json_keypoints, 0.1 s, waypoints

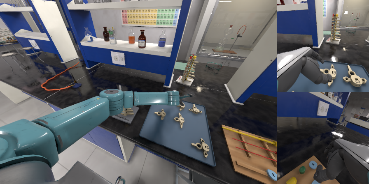R 558 -619 76, 40 17 -90, 38 -92 0, 29, tips 16 17 107, 16 77 108, 6 43 74. L 650 -51 76, 32 -55 -77, -86 -51 0, 29, tips 15 -16 124, 15 -78 125, 7 -44 74. Base. Head 23 40. Camera 129 34 527, 71 30 -64, 40 -92 0
{"right": {"points": [509.6, -639.5, 183.8, 548.2, -597.1, 75.7, 566.9, -641.9, 75.6], "thumb": [16.2, 16.8, 106.6], "index": [16.3, 77.5, 107.8], "middle": [6.3, 43.3, 73.9]}, "left": {"points": [611.6, 14.9, 168.9, 629.2, -63.4, 76.4, 671.7, -38.3, 76.4], "thumb": [15.4, -16.4, 124.0], "index": [15.0, -77.6, 125.4], "middle": [6.6, -44.0, 74.4]}, "base": [0.0, 0.0, 0.000], "head": [0.407, 0.693]}

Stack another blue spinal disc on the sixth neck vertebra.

{"right": {"points": [510.3, -638.7, 159.2, 550.0, -598.8, 51.1, 566.6, -638.5, 51.1], "thumb": [16.1, 19.9, 106.5], "index": [16.3, 74.5, 107.7], "middle": [6.3, 43.1, 73.8]}, "left": {"points": [611.7, 14.8, 169.7, 629.4, -63.4, 77.1, 671.5, -38.6, 77.1], "thumb": [15.6, -16.3, 124.0], "index": [15.1, -76.8, 125.4]}, "head": [0.405, 0.697]}
